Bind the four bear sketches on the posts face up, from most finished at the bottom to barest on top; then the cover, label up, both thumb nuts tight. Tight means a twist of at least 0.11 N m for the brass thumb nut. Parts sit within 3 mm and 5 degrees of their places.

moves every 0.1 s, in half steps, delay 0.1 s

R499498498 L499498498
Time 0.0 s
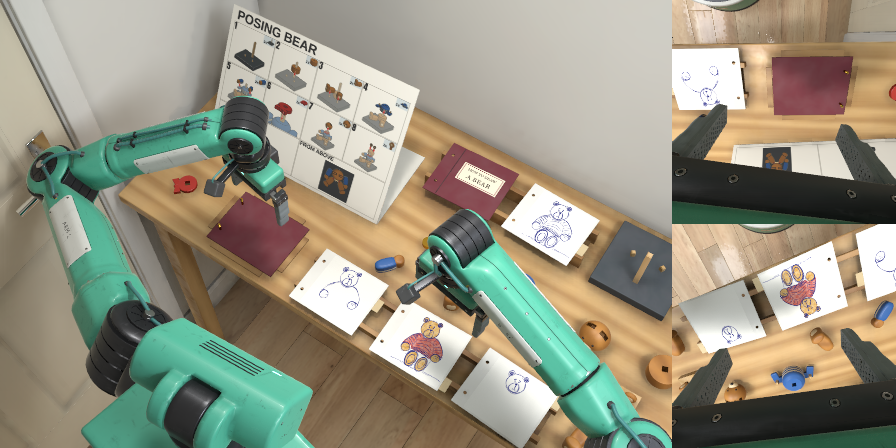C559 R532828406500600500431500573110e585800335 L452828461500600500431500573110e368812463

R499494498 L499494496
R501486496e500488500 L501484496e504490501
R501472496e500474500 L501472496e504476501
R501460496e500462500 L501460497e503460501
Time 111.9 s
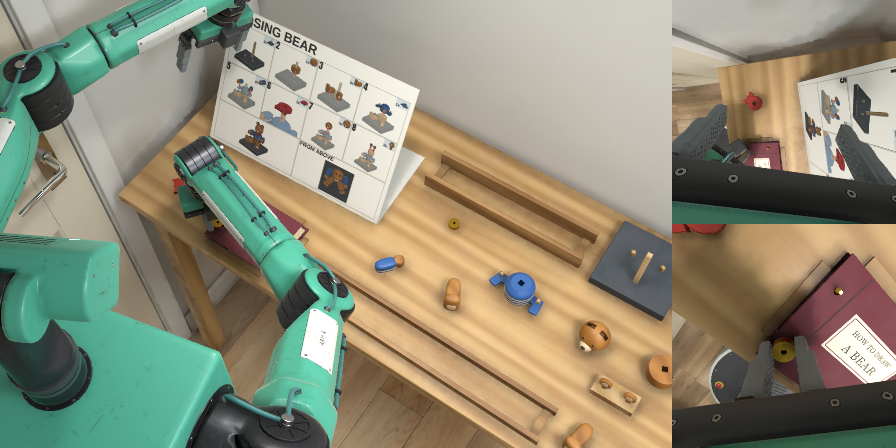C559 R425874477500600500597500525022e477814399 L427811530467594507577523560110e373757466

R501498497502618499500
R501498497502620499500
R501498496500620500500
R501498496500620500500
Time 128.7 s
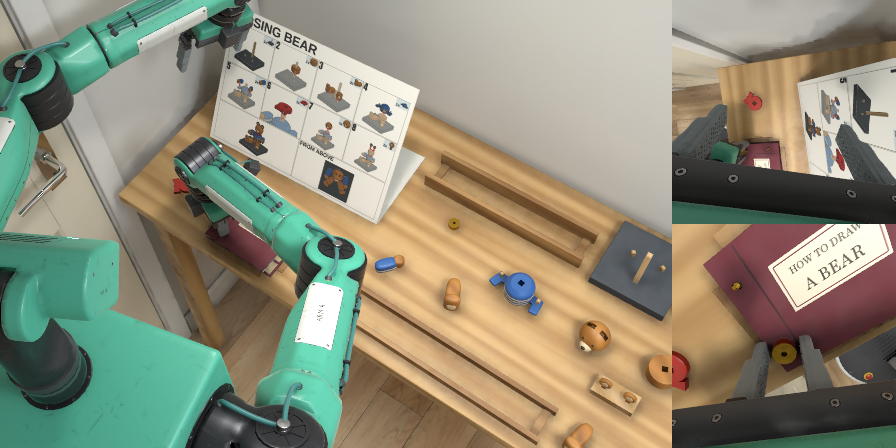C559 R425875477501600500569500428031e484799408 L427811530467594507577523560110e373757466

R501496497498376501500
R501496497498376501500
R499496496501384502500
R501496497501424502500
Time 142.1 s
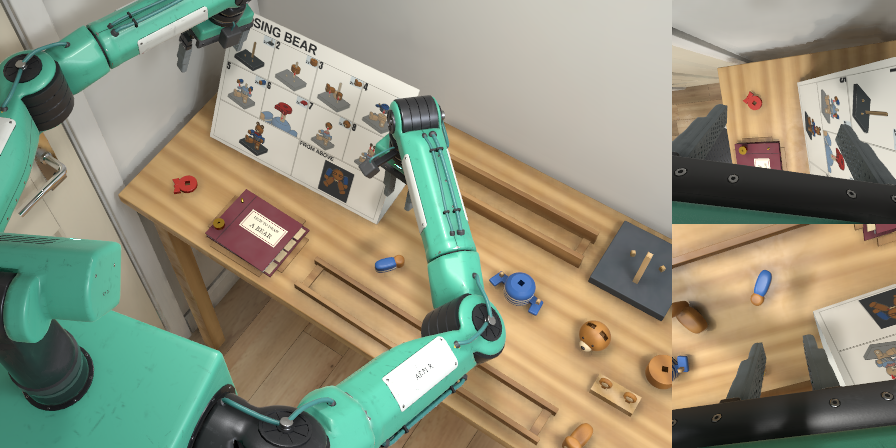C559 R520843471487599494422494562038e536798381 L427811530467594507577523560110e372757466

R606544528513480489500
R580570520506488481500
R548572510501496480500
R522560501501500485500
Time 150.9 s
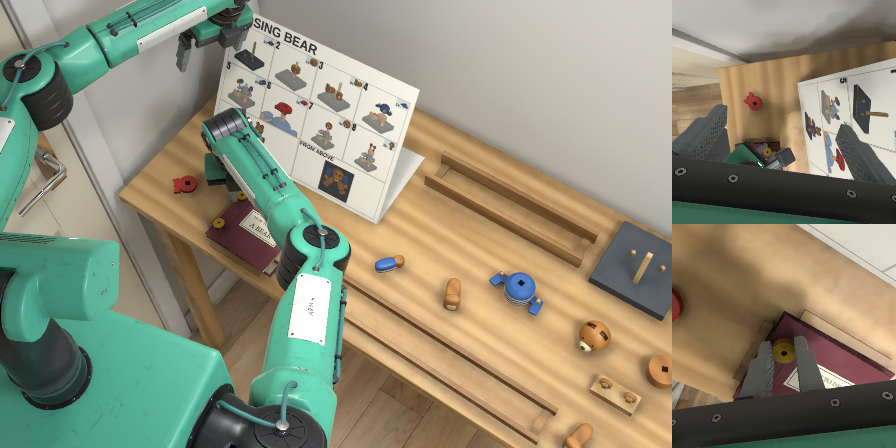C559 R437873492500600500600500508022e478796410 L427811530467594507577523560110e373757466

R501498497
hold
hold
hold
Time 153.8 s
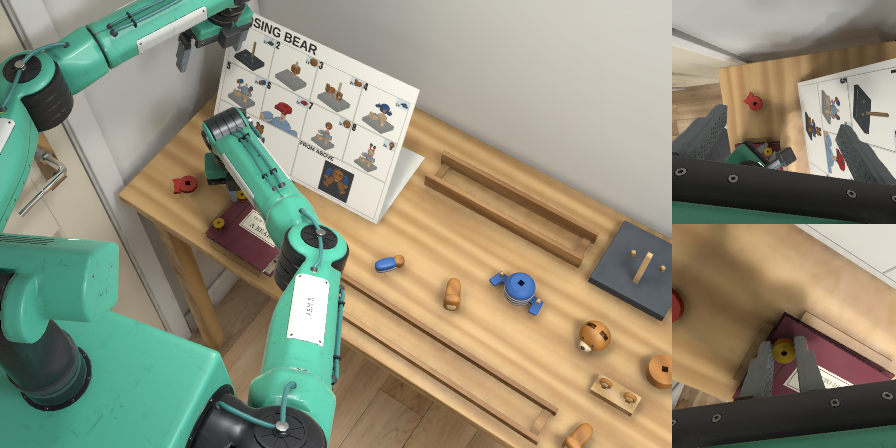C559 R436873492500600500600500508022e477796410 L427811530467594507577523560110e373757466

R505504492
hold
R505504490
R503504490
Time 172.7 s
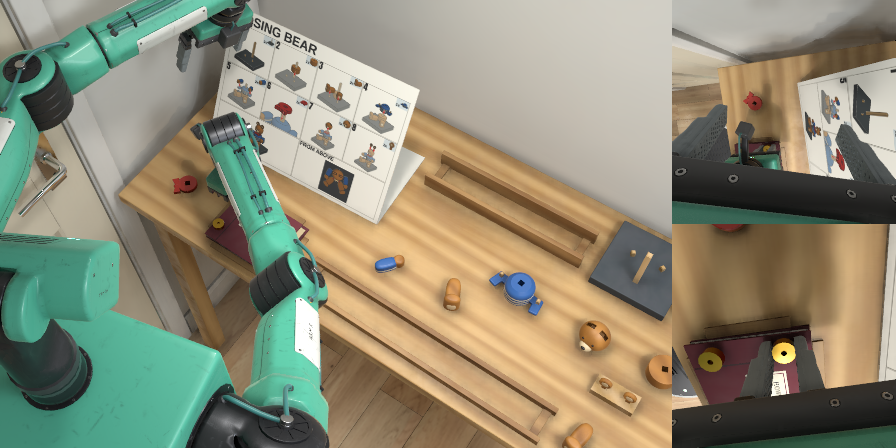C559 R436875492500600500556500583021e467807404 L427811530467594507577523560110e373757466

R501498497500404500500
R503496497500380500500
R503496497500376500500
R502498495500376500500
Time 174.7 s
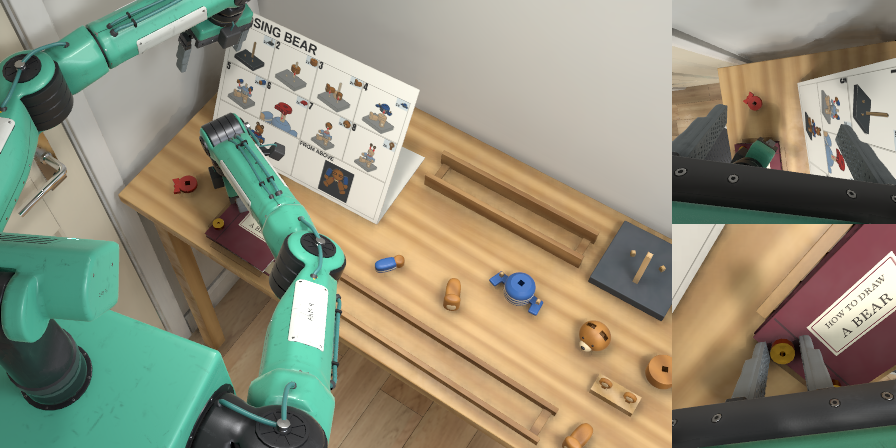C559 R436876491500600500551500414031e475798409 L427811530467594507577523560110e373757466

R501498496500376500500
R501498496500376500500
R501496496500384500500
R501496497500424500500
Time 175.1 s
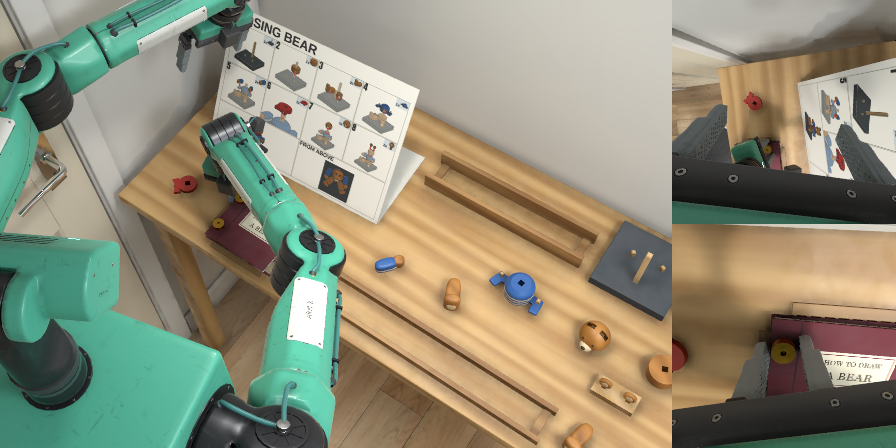C559 R435876491500600500599500485031e476798410 L427811530467594507577523560110e373757466

R501498497500470500500
hold
hold
R502496495500550500484e494496502
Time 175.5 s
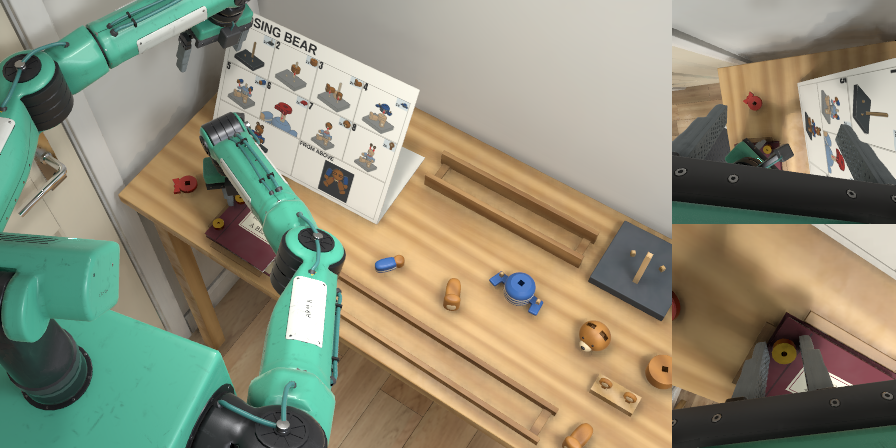C559 R435876491500600500600499508031e475797410 L427811530467594507577523560110e373757466

R502496495500600500500
R501496497501624502500
R501496496502624499500
R501496496502624499500
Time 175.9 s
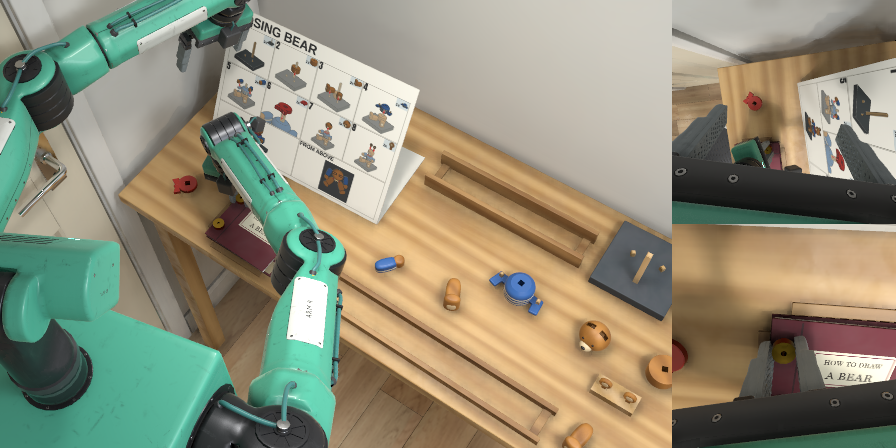C559 R436876491500600500583500444022e475799409 L427811530467594507577523560110e373757466

R501498496500624500500e485500499
R501498496500626500500
R501496496502626499500
R501498496500624500500
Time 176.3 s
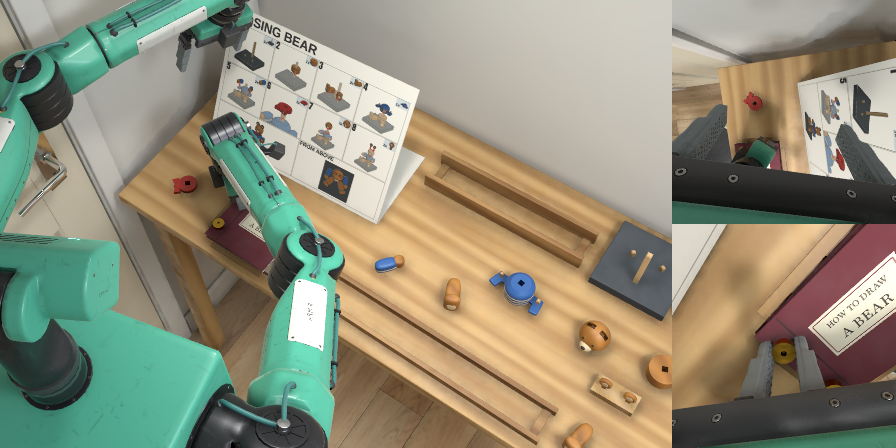C559 R435876491501600500508500400022e474800408 L427811530467594507577523560110e372757466

R502498495500624500500
R502496495500626500500
R502496495502626499500e491500499
R502496495502624499500
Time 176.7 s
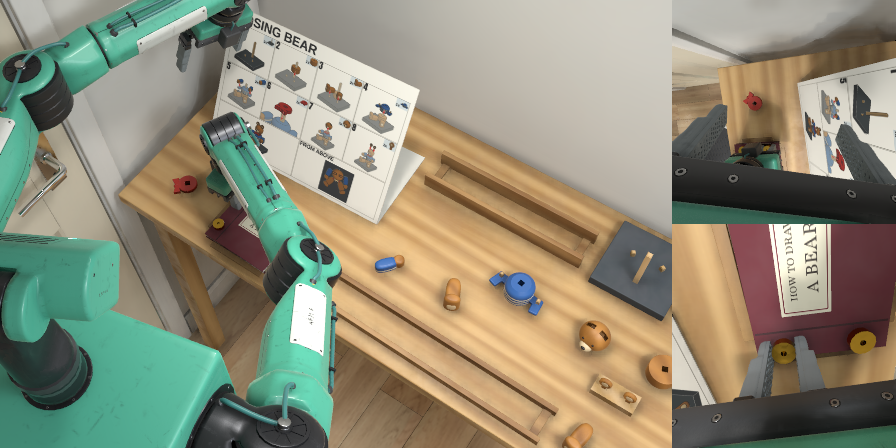C559 R436876491500600500427500432022e473802407 L427811530467594507577523560110e373757466

R502498495500624500500
R500498494500624500500
R501498496500624500500
R499498496500624500500
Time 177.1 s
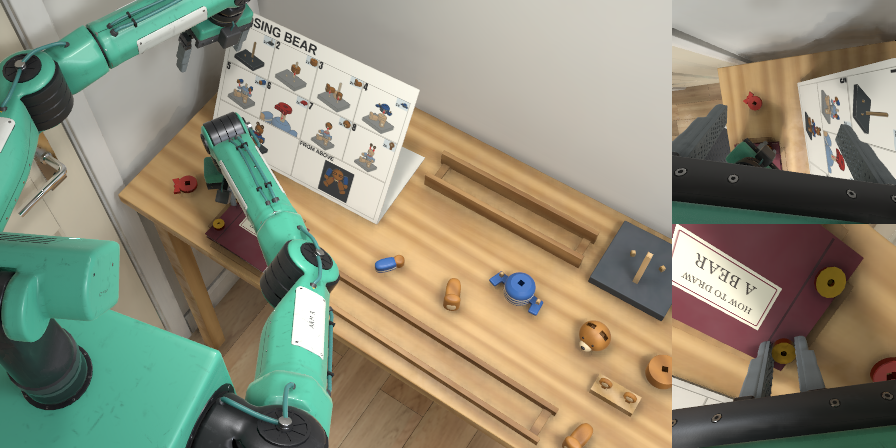C559 R436876491500600500401500514022e471804406 L427811530467594507577523560110e373757466

R499498496500626500500
R500496494502626499500e493504498
R500496494502624499500
R501496496500624500500
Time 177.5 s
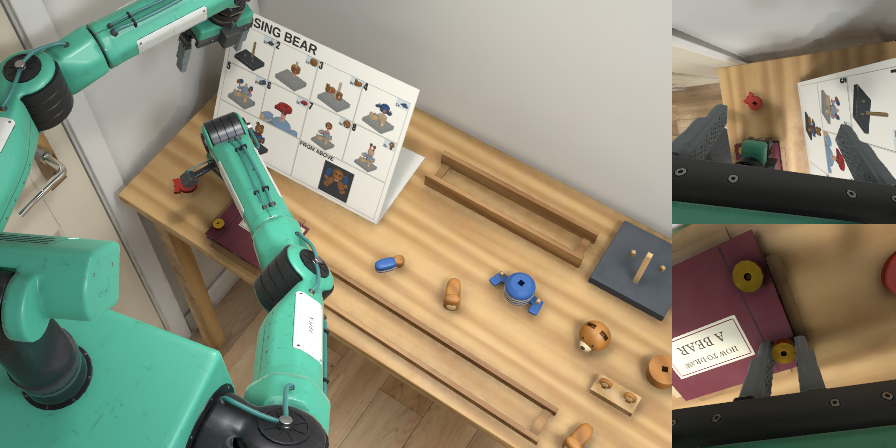C559 R436876491500600500449500586022e470806405 L427811530467594507577523560110e373757466

R499496496501624502500
R501496496500626500500
R501496496500618500500e485498501
R501496496502574499500
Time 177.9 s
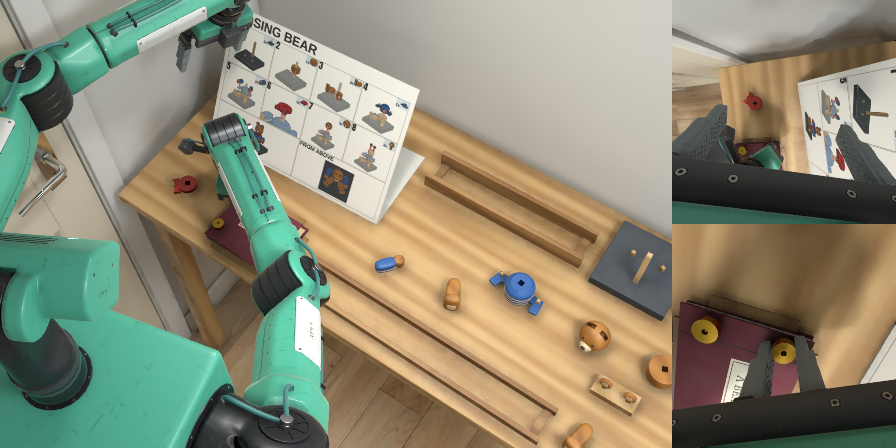C559 R436876491500600500536500593022e467807404 L427811530467594507577523560110e372757466

R501496496502528499500
hold
hold
R501496496500450500515
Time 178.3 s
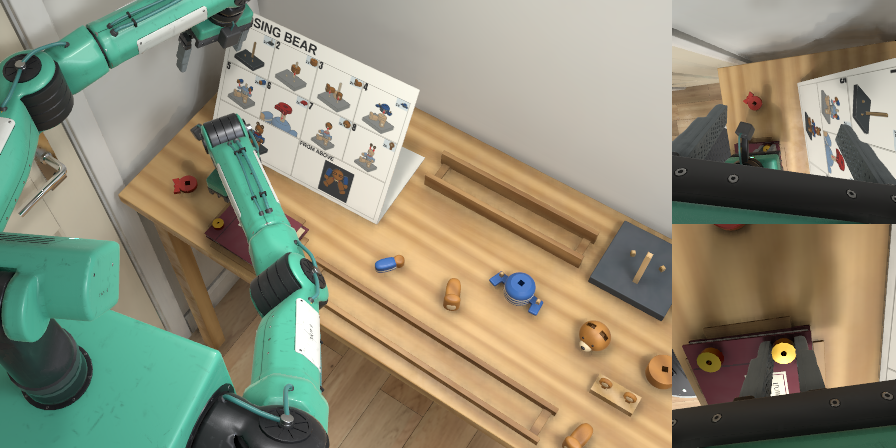C559 R436876491500600500555500583022e468808404 L427811530467594507577523560110e373757466

R501496496500400500509
R501498496500376500500
R503498497500376500500
R503498497500376500500e509482512
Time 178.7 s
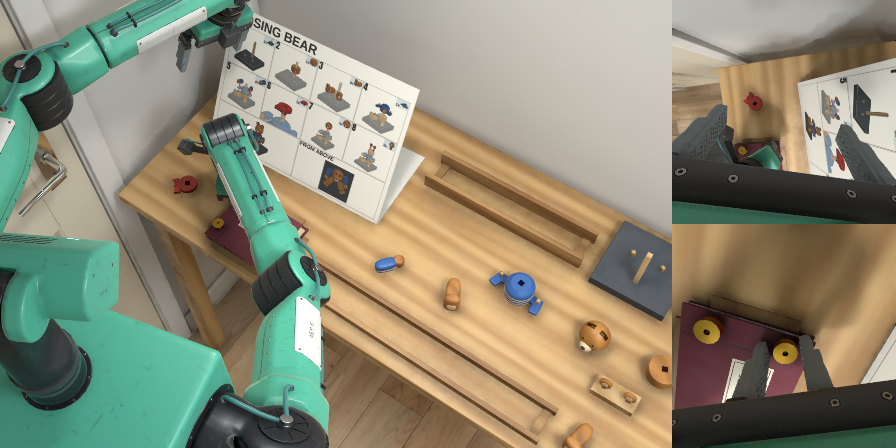C559 R435876491500600500491500600031e469807405 L427811530467594507577523560110e373757466

R502496495500376500500
R502496495500376500500
R503496497498376501500
R503496497498374501500
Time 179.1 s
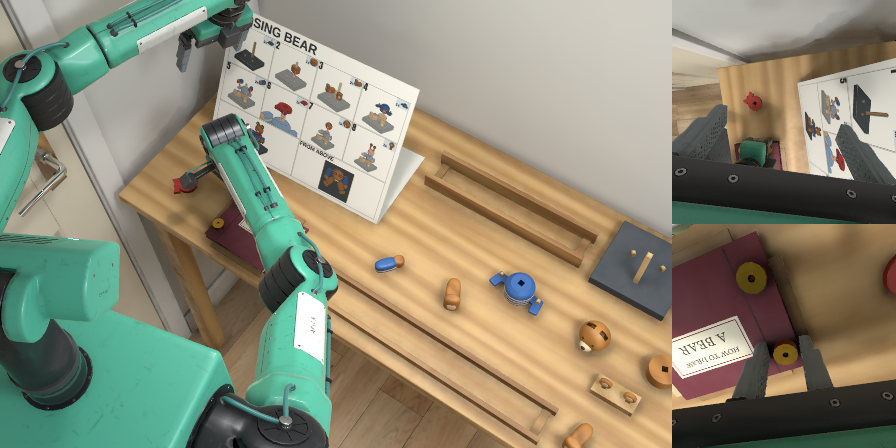C559 R436876491500600500417500556031e472805406 L427811530467594507577523560110e373757466

R501496496500374500500
R501496496500376500500e502482510
R501498496500376500500
R503498497500376500500
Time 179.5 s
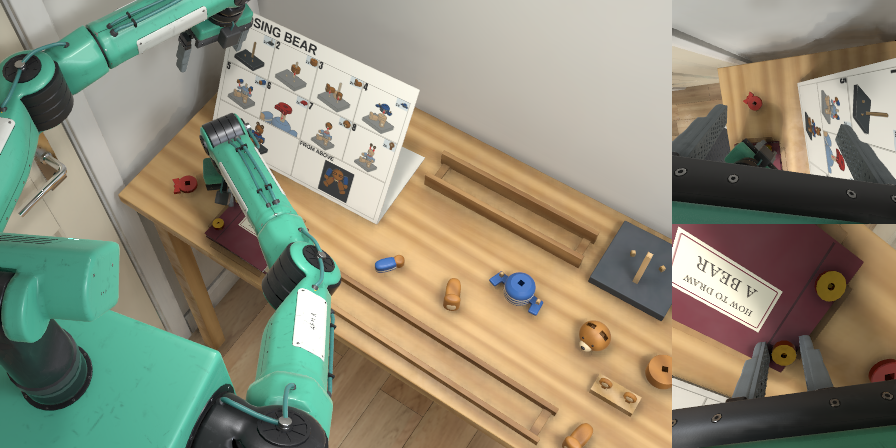C559 R435876491500600500402500480031e473803407 L427811530467594507577523560110e373757466

R502498495500376500500
R503496497500376500500
R501496497500374500500
R501498497500374500500
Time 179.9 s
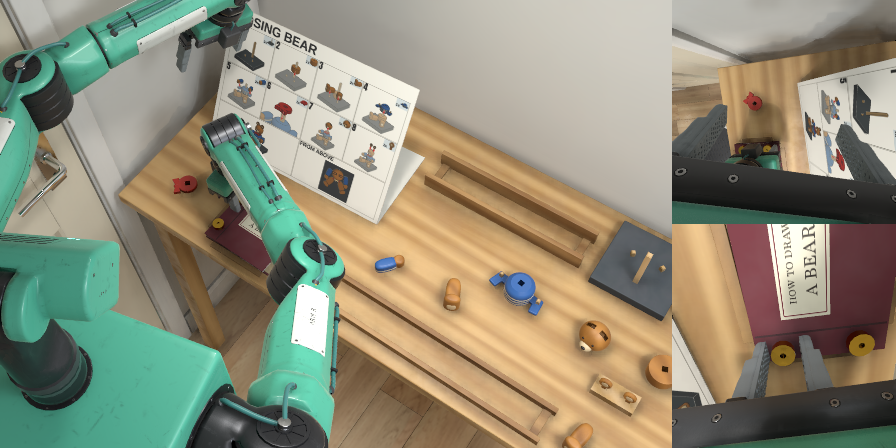C559 R436876491500600500464500407031e475801408 L427811530467594507577523560110e373757466

R501498496500376500500e495482510
R501498496500376500500
R501496497500376500500
R501498496500376500500
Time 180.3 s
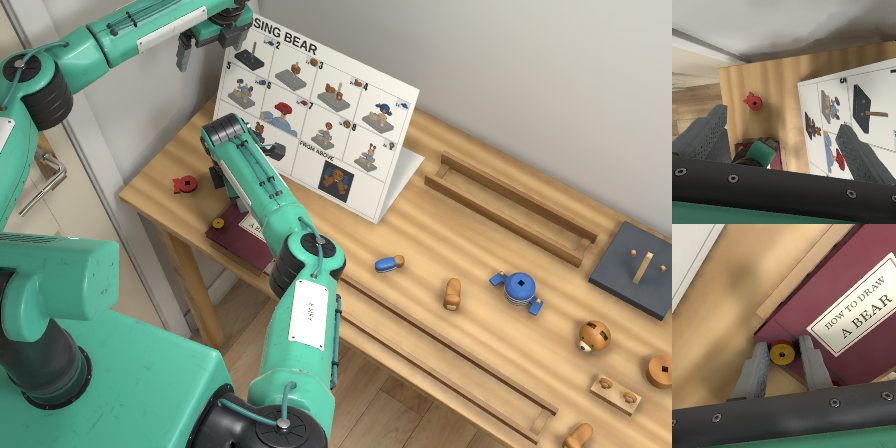C559 R436876491500600500551500414031e475799409 L427811530467594507577523560110e373757466

R501496496500374500500
R502496495500374500500
R501496497500384500500
R501498497500426500500
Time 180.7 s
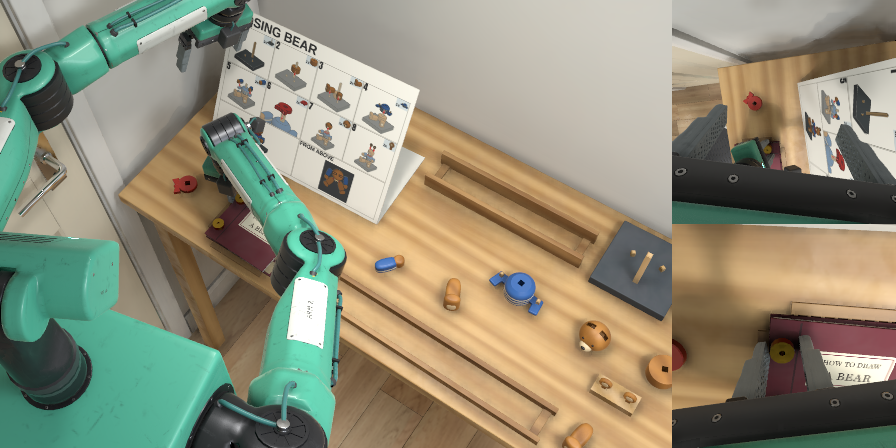C559 R436876491500600500599500486031e476798409 L427811530467594507577523560110e373757466

R501498497500470500500
hold
R501496496
hold
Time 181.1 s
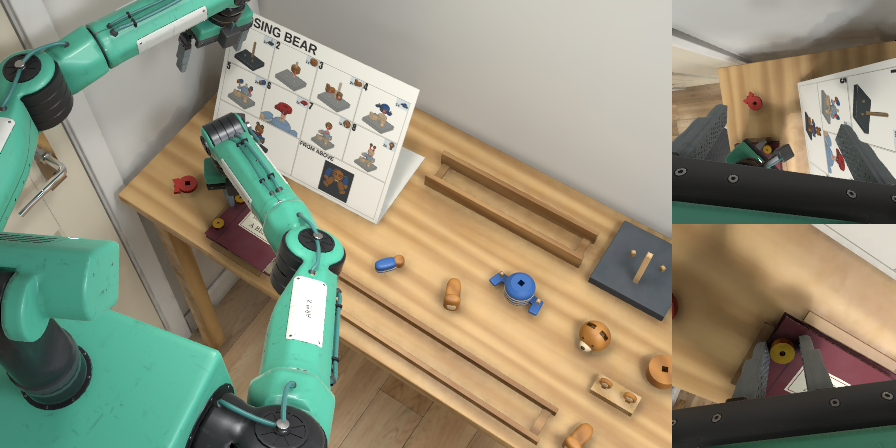C559 R436876491501600500600499508031e476797410 L427811530467594507577523560110e373757466

R501496496501508502485e497494503
R501498496501548502500e495496504
R503496497500592500500
R501496497500616500500
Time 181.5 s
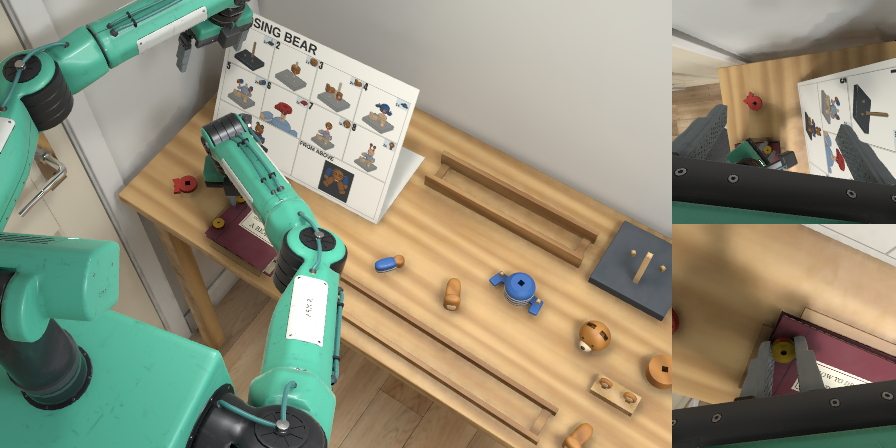C559 R436876491500600500597500476021e476797410 L427811530467594507577523560110e373757466

R501496496502620499500
R501496496502620499500
R502498495500620500500
R502498495500622500500e485500501
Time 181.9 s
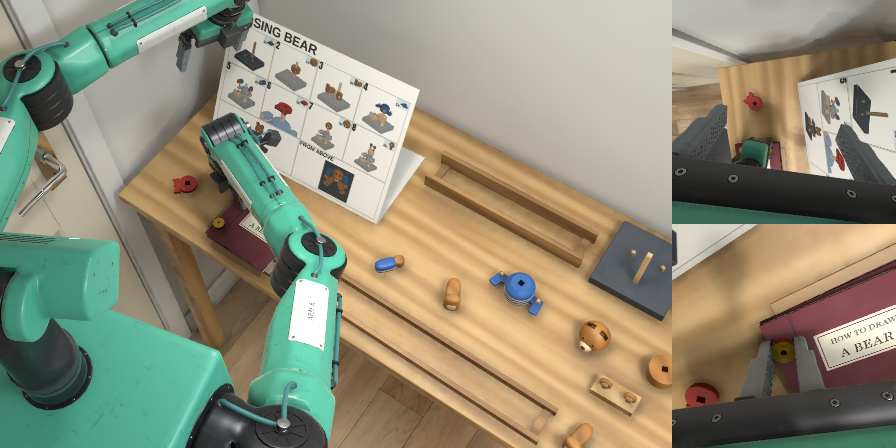C559 R436876491500600500545500411021e475799409 L427811530467594507577523560110e372757466

R502498495500622500500
R502498495500620500500
R504498494500620500500
R504498494500620500500
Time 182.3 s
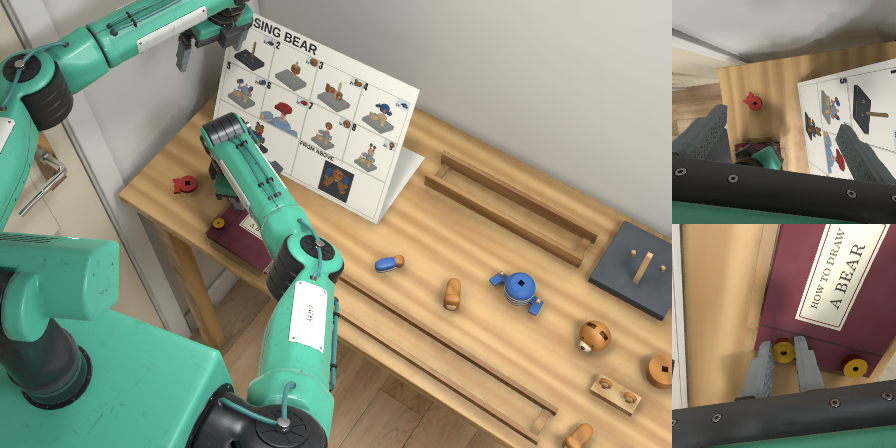C559 R436876491500600500461500408021e474801408 L427811530467594507577523560110e372757466

R504498492500620500500
R504498492500620500500
R504498492500622500500e489500500
R504498492500622500500
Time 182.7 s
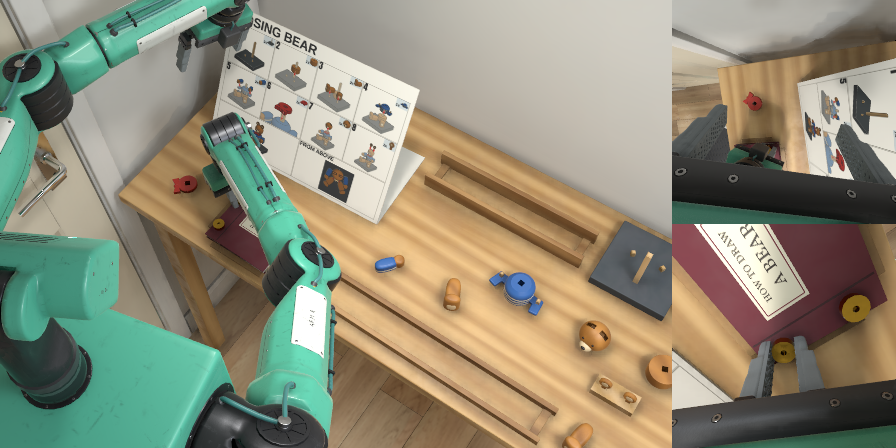C559 R436876492500600500404500471021e473803407 L427811530467594507577523560110e373757466

R502498493500620500500
R502498493500620500500
R500498494500618500500
R500498494500600500500
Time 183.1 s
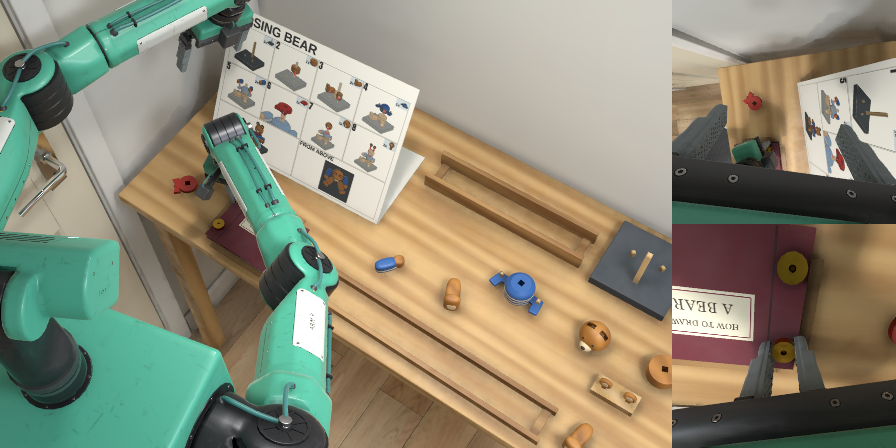C559 R436876492500600500415500553021e471804406 L427811530467594507577523560110e373757466

R500498494500580500500
R500498494500570500500e492498503
R500498494500566500500
R500498494500550500500
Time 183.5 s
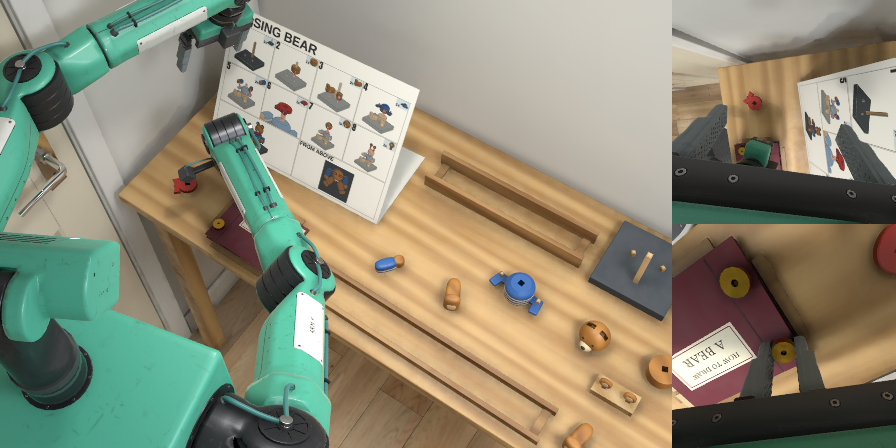C559 R436876491500600500455500589021e470805405 L427811530467594507577523560110e373757466

R500498494500534500500
R498498494500526500500
R498498494500522500500
R498498494501522502500
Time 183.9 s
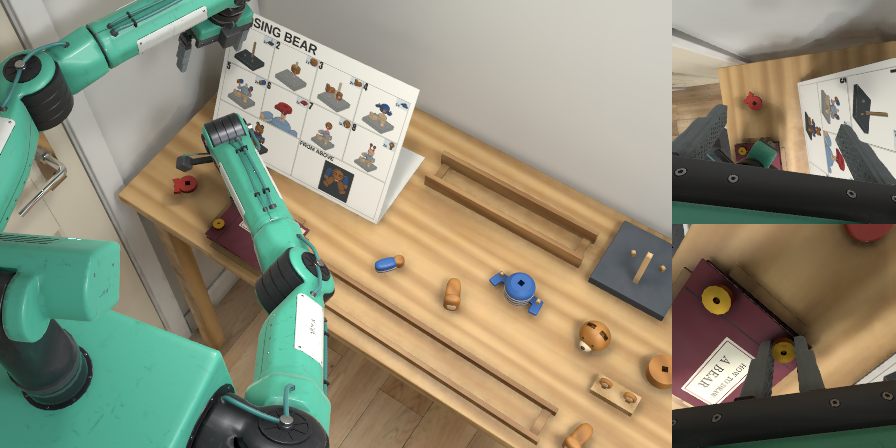C559 R436876491501600500474500597021e470806405 L427811530467594507577523560110e373757466

R501498496500500500500
hold
hold
hold
